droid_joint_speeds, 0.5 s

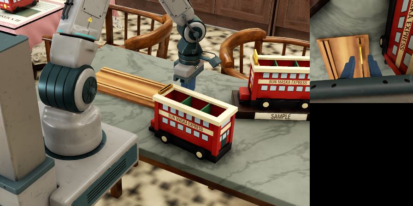R joints -8 30 -32 124 29 34 46, 447 -131 71, 0 0 -100, -100 1 0, 30. Torso joints 505. Base. Camera -647 -652 774, 74 43 -52, 51 -86 1

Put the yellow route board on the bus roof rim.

[0.11, 0.13, 0.13, 0.01, 0.13, -0.14, -0.11, 0.73, 0.000, 0.000, 0.000, 0.000]
